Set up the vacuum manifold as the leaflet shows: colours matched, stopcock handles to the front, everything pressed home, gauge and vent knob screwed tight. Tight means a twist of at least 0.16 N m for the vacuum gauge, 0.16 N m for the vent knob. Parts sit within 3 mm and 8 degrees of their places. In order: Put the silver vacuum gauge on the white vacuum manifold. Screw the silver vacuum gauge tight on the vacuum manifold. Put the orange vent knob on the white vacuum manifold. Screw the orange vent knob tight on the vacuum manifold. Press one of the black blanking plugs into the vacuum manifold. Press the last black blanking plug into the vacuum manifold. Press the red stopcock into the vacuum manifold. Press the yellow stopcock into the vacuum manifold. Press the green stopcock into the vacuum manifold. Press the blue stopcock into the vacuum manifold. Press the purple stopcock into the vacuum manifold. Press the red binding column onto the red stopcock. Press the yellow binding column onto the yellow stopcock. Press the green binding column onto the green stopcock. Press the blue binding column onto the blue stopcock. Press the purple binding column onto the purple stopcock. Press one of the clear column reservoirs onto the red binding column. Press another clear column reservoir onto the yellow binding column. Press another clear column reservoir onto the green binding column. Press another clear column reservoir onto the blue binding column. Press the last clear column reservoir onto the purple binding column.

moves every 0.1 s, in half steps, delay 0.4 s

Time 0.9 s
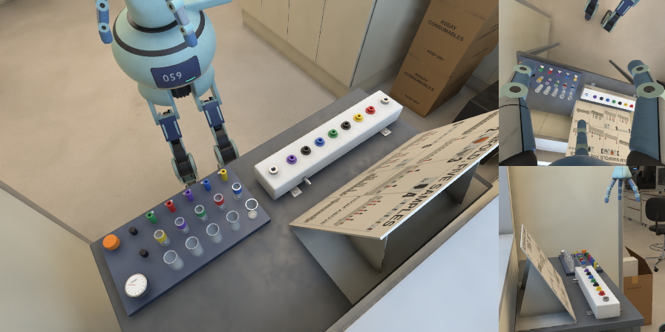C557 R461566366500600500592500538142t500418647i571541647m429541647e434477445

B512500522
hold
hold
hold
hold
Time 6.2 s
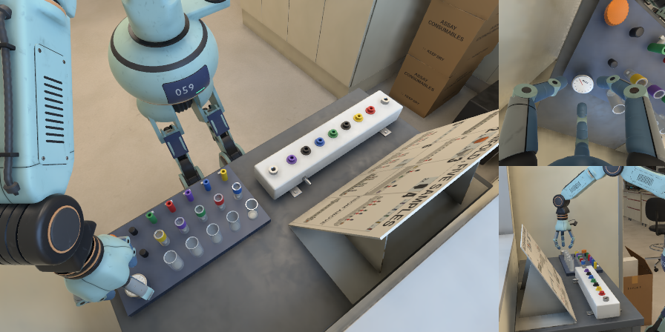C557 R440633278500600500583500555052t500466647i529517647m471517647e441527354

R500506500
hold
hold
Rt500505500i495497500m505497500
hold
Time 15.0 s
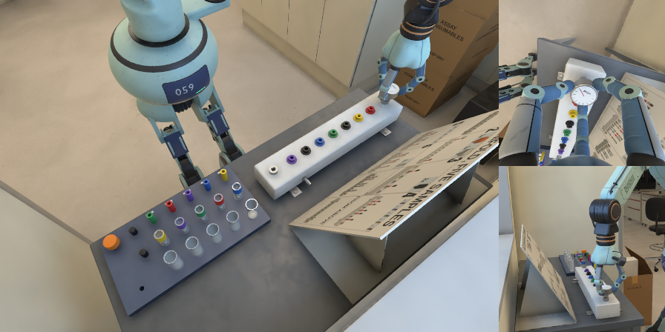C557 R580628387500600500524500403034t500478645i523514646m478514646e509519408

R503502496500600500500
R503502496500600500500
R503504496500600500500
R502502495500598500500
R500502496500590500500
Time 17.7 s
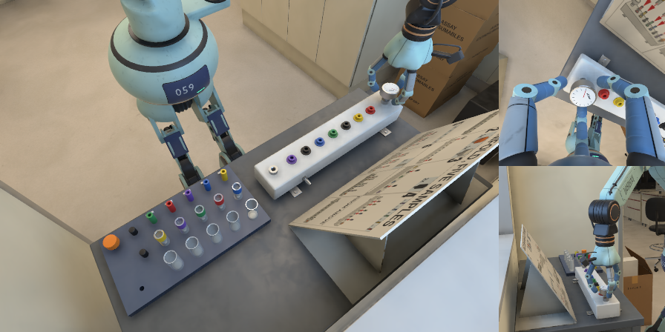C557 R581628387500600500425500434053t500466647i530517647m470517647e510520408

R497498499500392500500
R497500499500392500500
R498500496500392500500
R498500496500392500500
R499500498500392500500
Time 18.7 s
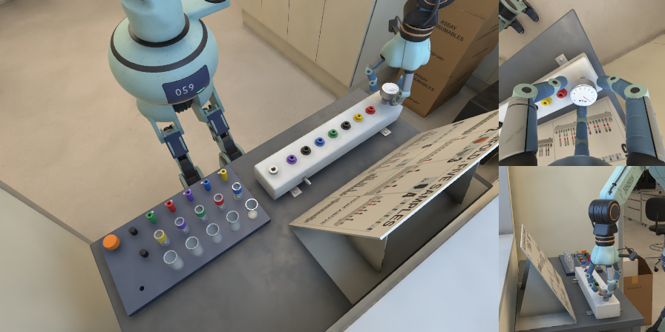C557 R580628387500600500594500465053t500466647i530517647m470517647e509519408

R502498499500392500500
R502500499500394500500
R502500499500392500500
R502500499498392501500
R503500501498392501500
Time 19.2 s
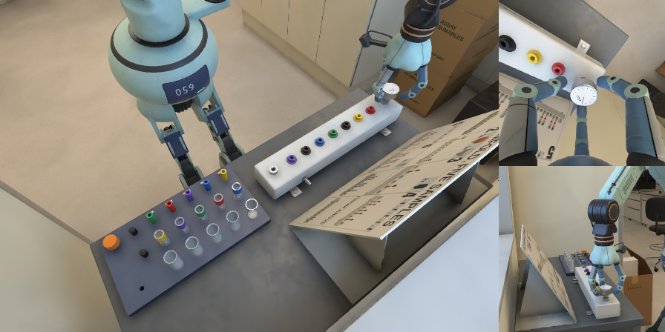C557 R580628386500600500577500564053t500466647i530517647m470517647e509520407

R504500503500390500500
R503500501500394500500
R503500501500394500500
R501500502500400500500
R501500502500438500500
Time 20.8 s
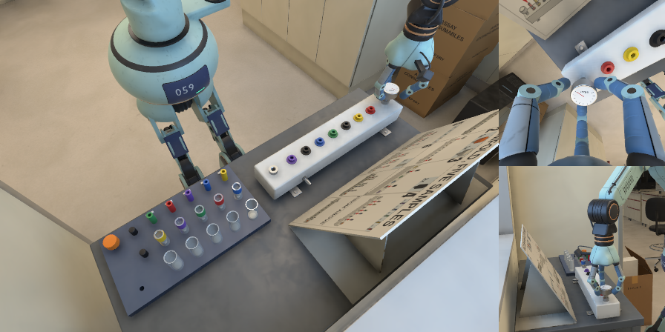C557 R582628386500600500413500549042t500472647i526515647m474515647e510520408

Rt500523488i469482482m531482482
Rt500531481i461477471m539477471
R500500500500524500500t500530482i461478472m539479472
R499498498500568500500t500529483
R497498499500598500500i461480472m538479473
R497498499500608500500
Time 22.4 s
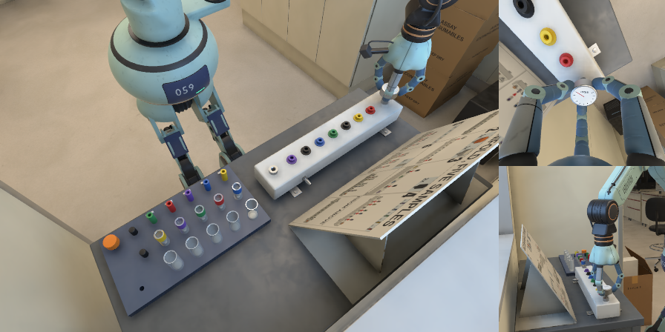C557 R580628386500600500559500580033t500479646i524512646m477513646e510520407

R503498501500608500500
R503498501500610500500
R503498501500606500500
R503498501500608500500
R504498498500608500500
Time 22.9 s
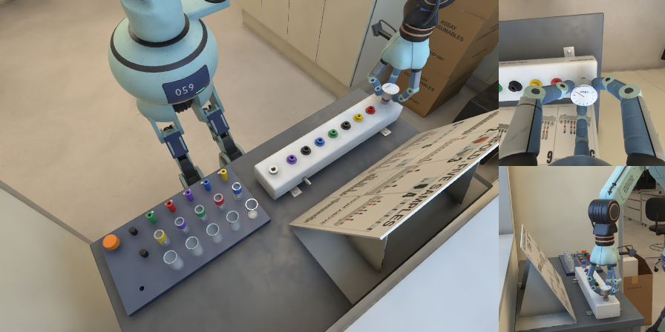C557 R580628387500600500600500490033t500478646i524512646m477513646e509519408

R504498498500608500500
R504498498500608500500i460482472m538480473
R504498498500608500500
R503500496500610500500
R503498496500608500500
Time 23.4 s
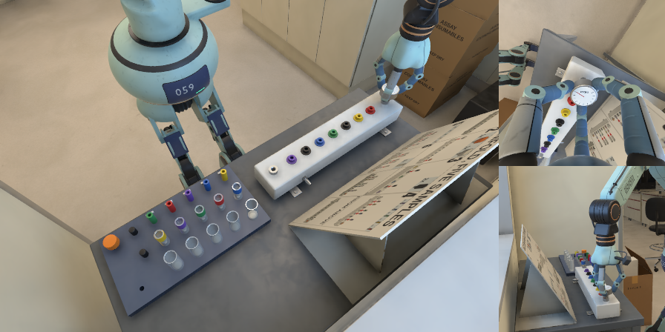C557 R580628387500600500542500409033t500478646i524512646m477513646e509519408

R503498496500610500500
R502498495500610500500
R500498496500608500500
R500498496500608500500
R500498496500584500500
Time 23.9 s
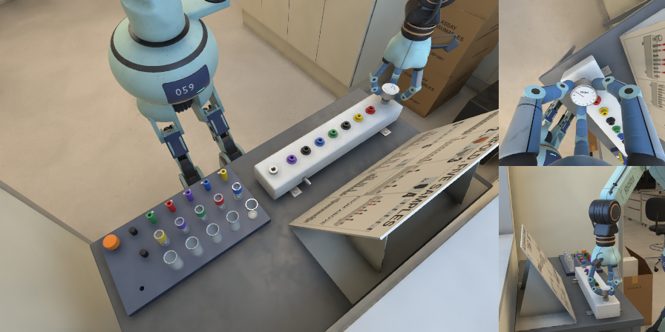C557 R581628387500600500444500417033t500479646i523513646m477512646e510520408

R499498498500540500500
Ri460482472m539481473
hold
hold
Rt500515493i477490489m522490490
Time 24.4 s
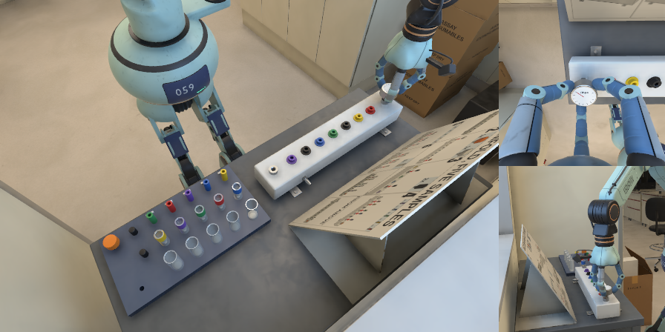C557 R582628387500600500400500499033t500479646i523513646m477512646e510520408

Rt500499500i500499500m501500500
Rt500498500i502501500m498501500
Rt500496500i503502500m497502500
Rt500491500i506504500m494504500
Rt500490500i506504500m494505500
Rt500493500i503502500m498502500
hold
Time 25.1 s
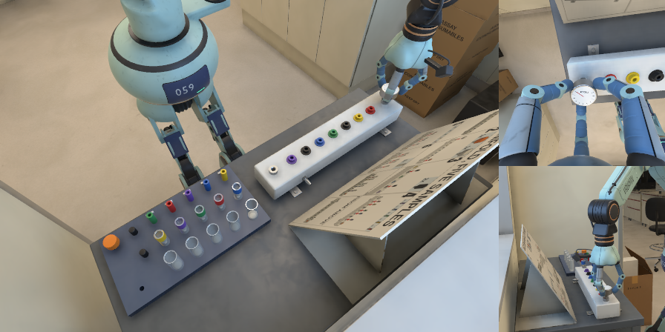C557 R582628387500600500400500503039t500476646i525514647m474513647e510520408

R500500500500476500500
R499500503500432500500
R499500503500402500500
R499500503500394500500
R498500501500390500500
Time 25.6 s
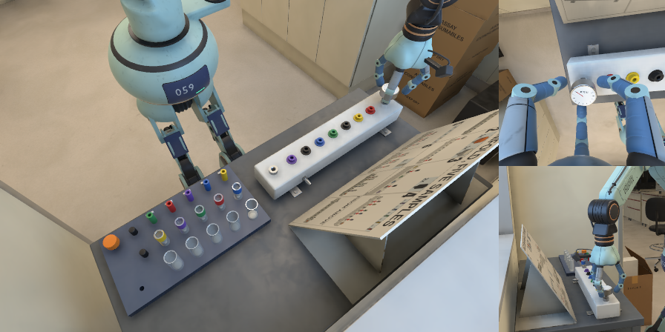C557 R582628386500600500400500501053t500466646i530517647m470517647e510520408

R498500501500392500500
R498500501500392500500
R498500501500392500500
R497500499500394500500
R497500499500394500500
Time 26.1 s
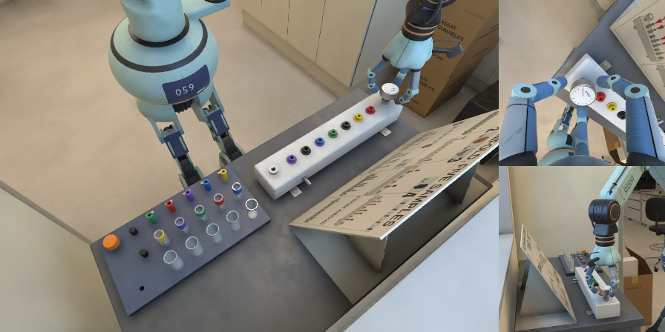C557 R581628387500600500440500420053t500466646i530517647m470517647e510520408

R497500499500394500500
R496500497500390500500
R498500496500390500500
R499500498500390500500
R499500498500394500500
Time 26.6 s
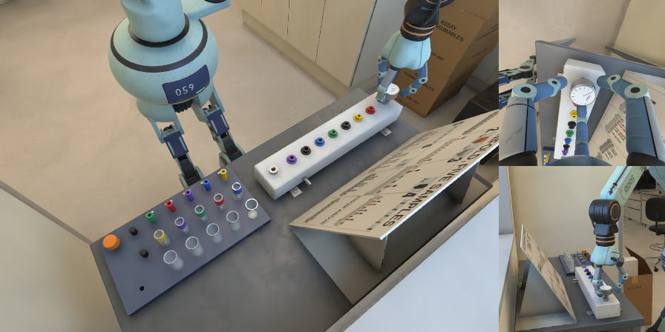C557 R581628387500600500538500407053t500466646i530517647m470517647e510520408

R501500497500394500500
R501500497500392500500
R501500497500392500500
R501500497498392501500
R501500497498390501500
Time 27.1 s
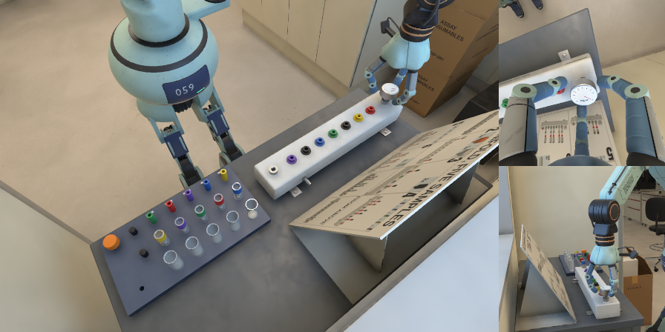C557 R580628386500600500599500486053t500466646i530517647m470517647e509519408

R502500499500392500500
R502500499500392500500
R502500499500394500500
R503500501500394500500
R503500501500392500500
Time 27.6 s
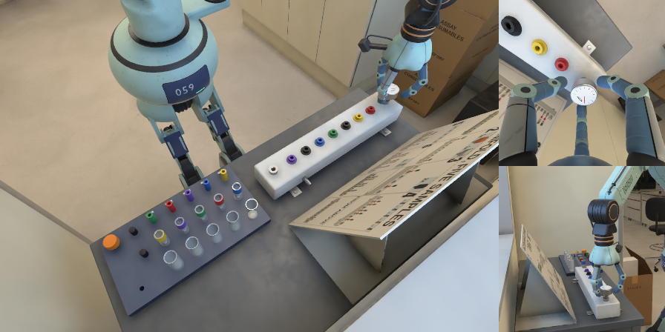C557 R580628386500600500562500579053t500466646i530517647m470517647e509520407

R503500501500392500500
R503502501500392500500
R503500501500392500500
R501500502500418500500
R501500502499460498500
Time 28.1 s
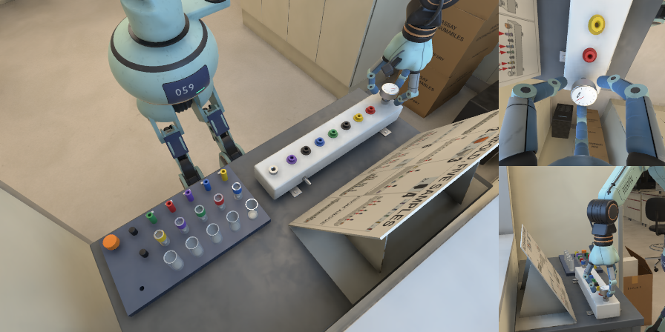C557 R581628386500600500465500594053t500466646i530517647m470517647e510520407

hold
R500500500500500500500
hold
hold
Rt500504501i495497500m505498500
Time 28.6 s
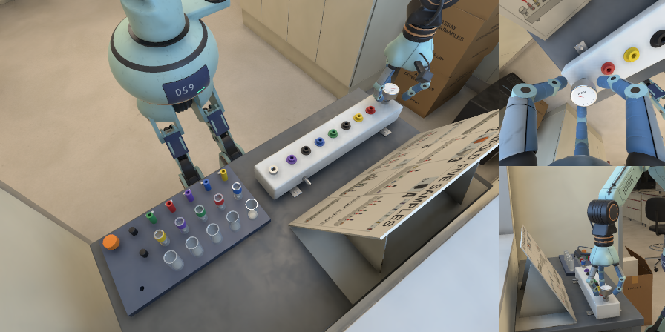C557 R582628386500600500413500549053t500466646i530517647m470517647e510521408

hold
Rt500504500m505497500
Rt500506500i495497500m505497500
Rt500506500i495498500m501499500
Rt500505500i499500500
Rt500506500
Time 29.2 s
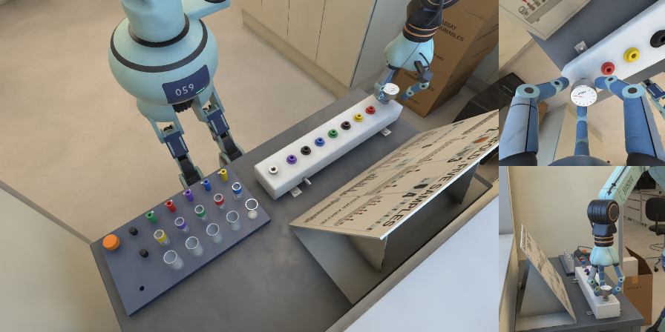C557 R582628386500600500413500549045t500469647i526515647m474515647e510521408

Rt500506499
R500500500500524500500t500506497i490494496m510495496
R497500499500568500500t500517491i475485487m525486487
R497500499500598500500t500527484i463479475m536478476
R499498498500608500500t500530482i461479472m537477473
R497498499500610500500
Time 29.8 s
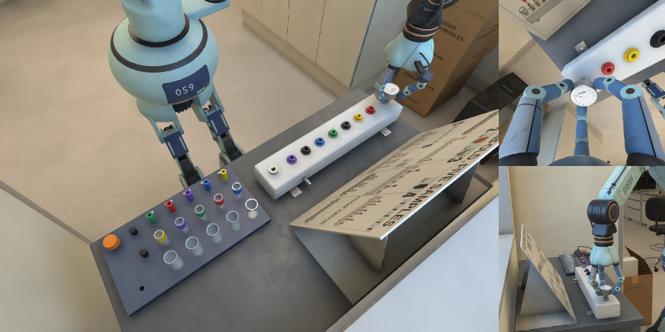C557 R582628386500600500413500550038t500477647i525515647m474515647e510521408

R497498499500608500500i461480473
R497498499500608500500i461481473
R498498501500608500500
R498498501500608500500
R498498501500608500500
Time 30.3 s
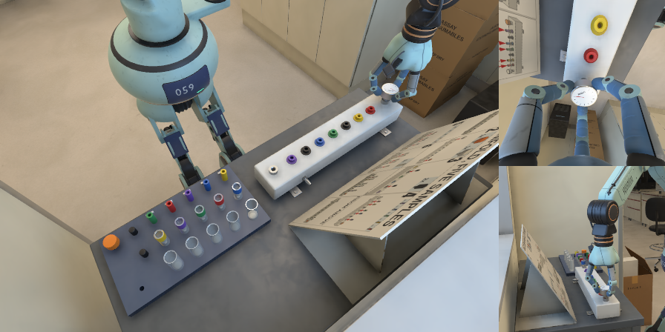C557 R581628386500600500481500598034t500479646i524512646m477514646e510520407

R501498502500608500500
R501498502500608500500
R501498502500606500500
R503498501500606500500
R503498501500610500500i460482472m536477474
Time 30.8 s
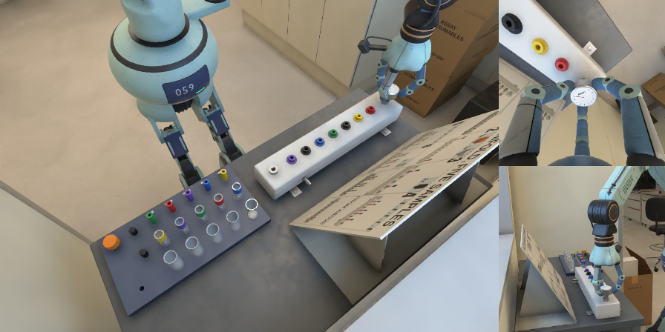C557 R580628386500600500575500566034t500479646i523512646m477514646e509520407

R502498499500610500500
R502498499500608500500
R502498499500606500500
R502498499500610500500
R504498498500608500500
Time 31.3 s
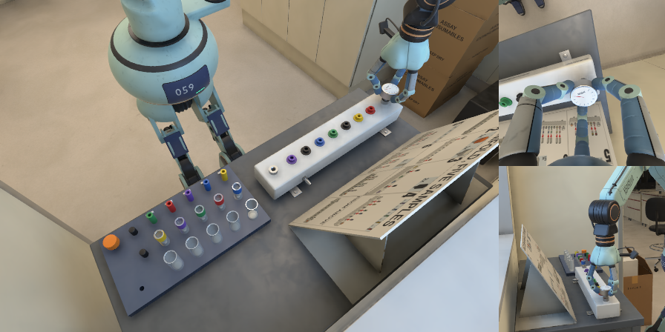C557 R580628387500600500595500469034t500479646i523512646m477514646e509520408

R503498496500606500500
R501498497500608500500
R501498497500610500500
R501498497500610500500
R501498497500606500500
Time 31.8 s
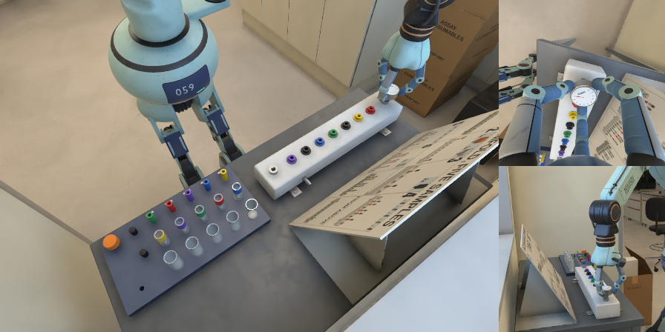C557 R581628388500600501523500403034t500478646i523512646m477513646e510520408

R500498496500608500500
R500498496500608500500
R499498498500608500500
R499498498500584500500
R500498500500540500500
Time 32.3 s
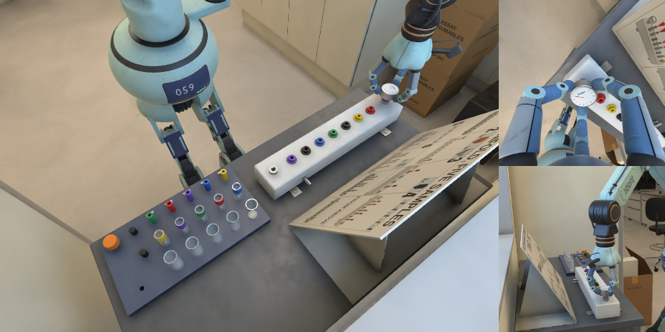C557 R582628387501600500427501431034t500479646i523513646m476513646e510520408

hold
R498498501
R498498501500500500500
Rt500515493i478490489m521488490
Rt500501500i499500500m501500500
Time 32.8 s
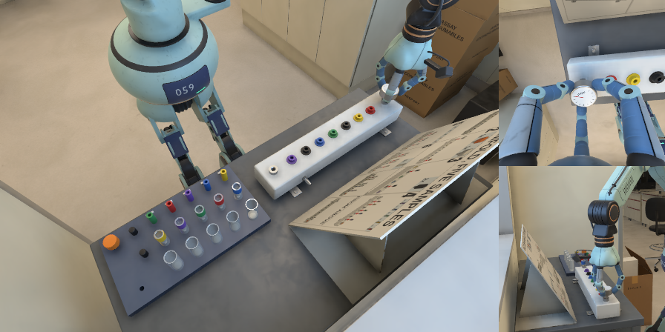C557 R582629386500600500400500503034t500479646i522513646m476513646e510521408

Rt500498500i502501500m498501500
Rt500496500i503502500m497502500
Rt500491500i506504500m494504500
Rt500490500i506504500m494504500
Rt500493500i503502500m498502500
hold
R500500500500476500500
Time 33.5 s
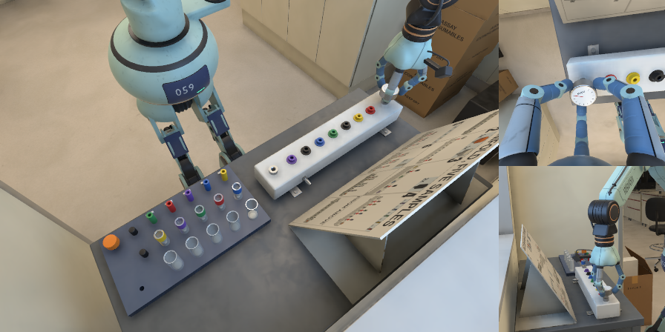C557 R582628387500600500400500504040t500475646i525514647m474514647e510520408

R501500502500432500500m501499500
R499500503500402500500
R498500501500392500500
R498500501500390500500
R498500501500392500500
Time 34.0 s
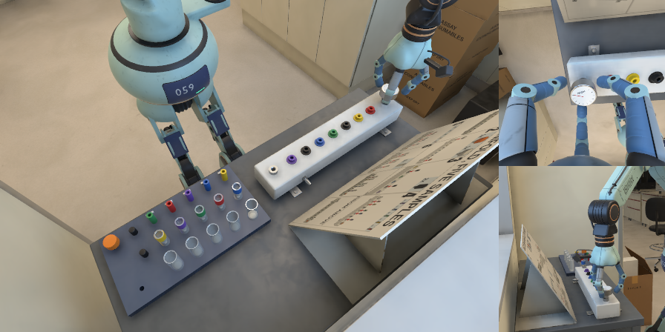C557 R581628387500600500400500496053t500466646i530517647m470518647e510520408

R498500501500394500500
R498500501500392500500
R497500499500392500500
R497500499500394500500
R497500499500392500500
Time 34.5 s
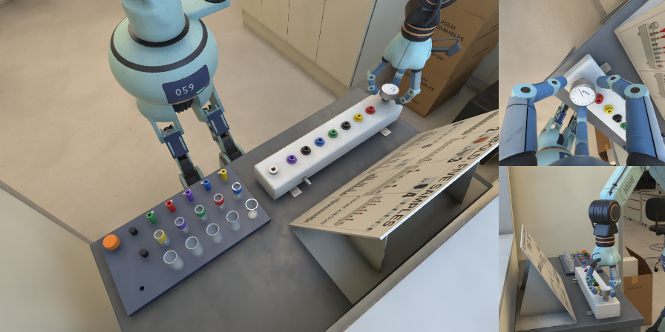C557 R581628387500600500449500414052t500466646i530517647m471517647e510520408

R499500498500392500500
R499500498500390500500
R499500498500392500500
R498500496500392500500
R498500496500392500500
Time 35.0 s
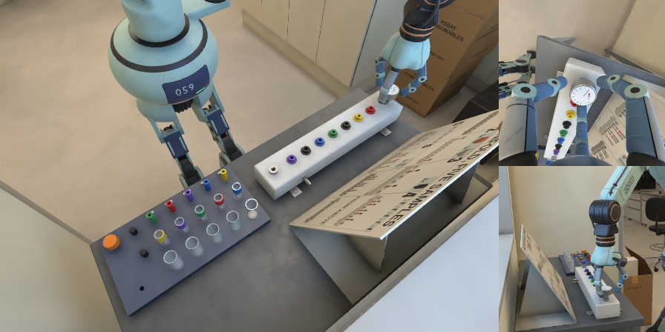C557 R580628387500600500547500412052t500466646i530517647m471517647e510520408

R501500497500394500500
R501500497498392501500
R501500497498392501500
R502500499500392500500
R502500499500394500500
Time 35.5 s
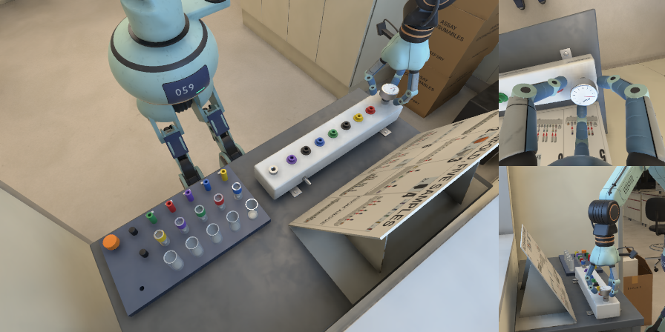C557 R580628386500600500600500496052t500466646i530517647m471517647e509520407

R502500499500392500500
R502500499500390500500
R503500501500392500500
R503500501500392500500
R503500501500392500500
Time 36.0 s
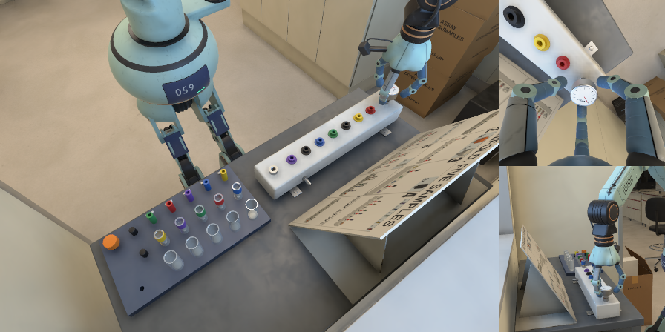C557 R580628386500600500554500584052t500466646i530517647m471517647e510520407

R503500501500392500500
R503500501500392500500
R501500502499418498500
R501500502499460498500
hold
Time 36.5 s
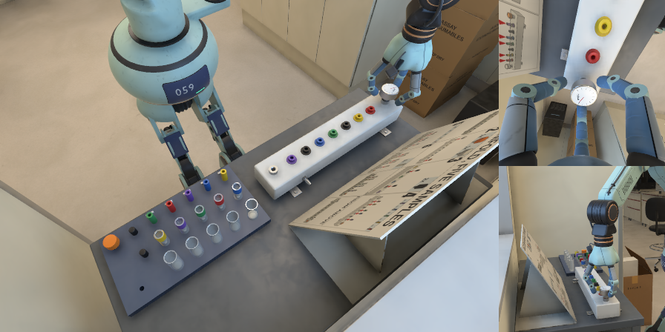C557 R581628386500600500455500589052t500466646i530517647m471517647e510521407

R500500500
hold
Rt500504500i496498500m504498500
hold
Rt500504500i496498500m504498500
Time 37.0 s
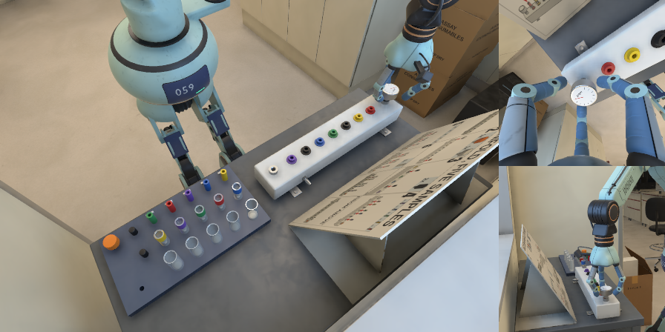C557 R582628386500600500413500549052t500466646i530517647m471517647e510521408

Rt500504500i496497500m504498500
Rt500504500i496497500m504498500
Rt500504500i498499500m501500500
Rt500504501i500501500
Rt500504501
Rt500505500i500500499
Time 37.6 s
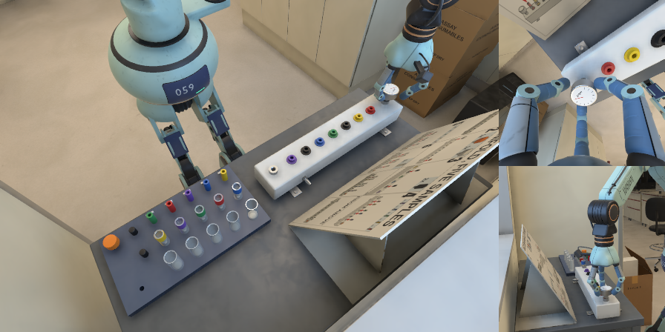C557 R582628386500600500413500549042t500472646i525514647m475515647e510520408

Rt500506500
R500500500500524500500t500511495i485491494m515491494
R497500499500568500500t500520489i473484486m527484485
R497502499501598502500t500528483i463479476m536479476
R497500499501608502500t500529483i463480475m536479475
R497498499500608500500t500529482i462481474m536479474
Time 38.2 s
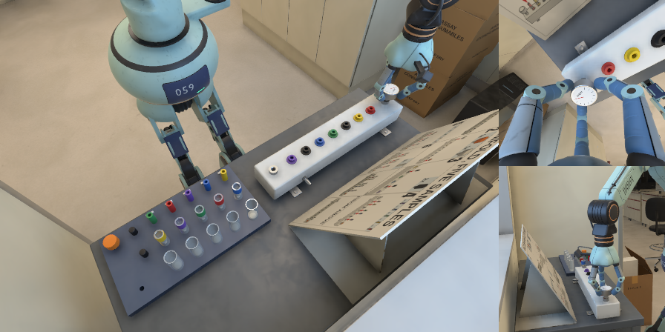C557 R582628386500600500413501549039t500477647i526515647m475515647e510520408

R497498499500610500500
R498498501500608500500
R498498501500608500500
R499498503500606500500
R499498503500608500500
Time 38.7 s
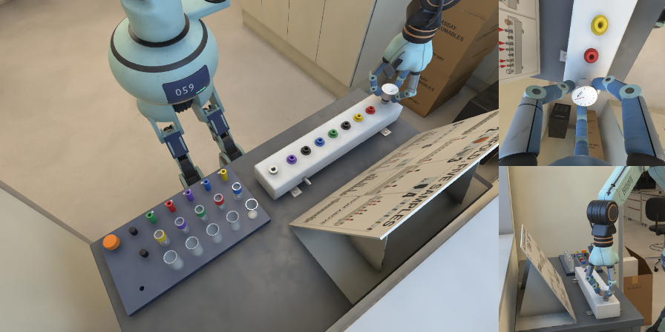C557 R581628386500600500481500598034t500479646i524512646m477513646e510521407

R501498502500608500500
R501498502500608500500
R502498504500608500500
R504498503500610500500
R504498503500610500500
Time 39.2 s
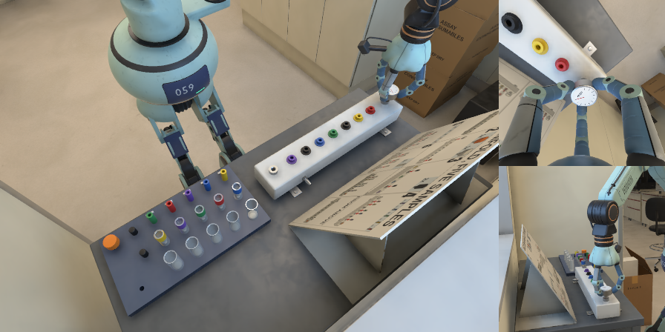C557 R580629386500600500575500567033t500479646i524513646m477513646e510520407

R503498501498610501500i461482474
R504498500500606500500
R504498500500608500500
R504498498500610500500
R504498498500608500500
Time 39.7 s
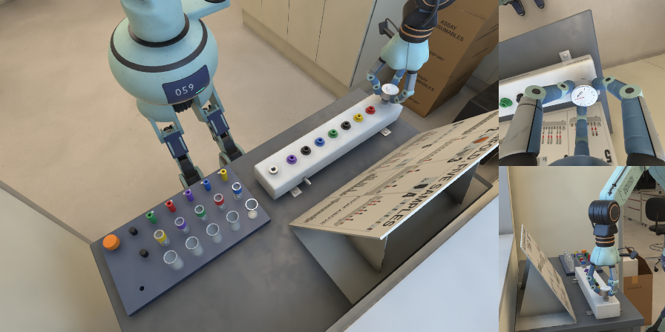C557 R580629387500600501595500469033t500479646i524512646m477513646e509520408

R504498498500610500500
R503498496500608500500
R503498496500606500500
R503498496498608501500
R500498496498608501500i462483474m537481474
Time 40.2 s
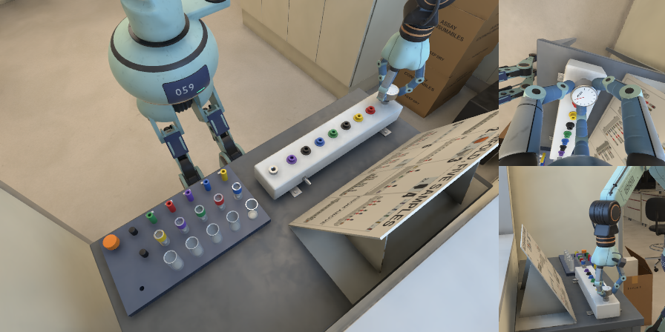C557 R581629388500600501523501403033t500479646i524513646m477513646e510520408

R500498496500608500500
R500498496500610500500
R500498496500610500500
R498498496500584500500
R498498496500540500500
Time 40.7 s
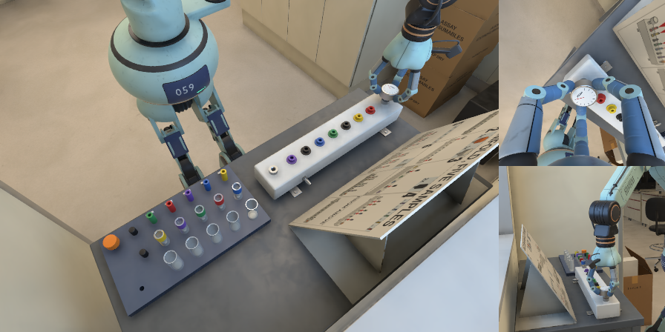C557 R582629387500600500428500431033t500479646i523513646m476512646e510520408

hold
R497498499
hold
Rt500515493i478490490m521490490
Rt500501500i499500500m501500500
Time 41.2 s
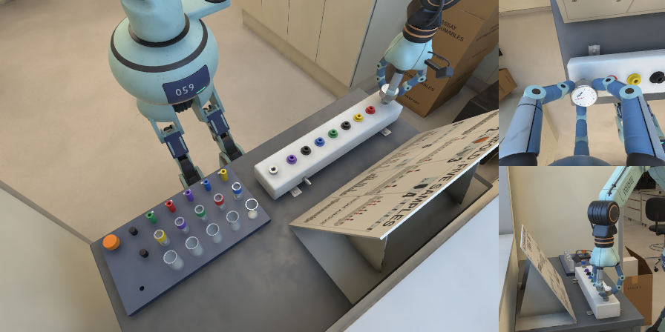C557 R582629387500600500400500503033t500479646i523513646m476513646e510521408

Rt500498500i502501500m498501500
Rt500496500i503502500m497502500
Rt500490500i506504500m494504500
Rt500489500i506505500m494505500
Rt500492500i503502500m498502500
Rt500498500
R500500500500476500500
R501500502500432500500
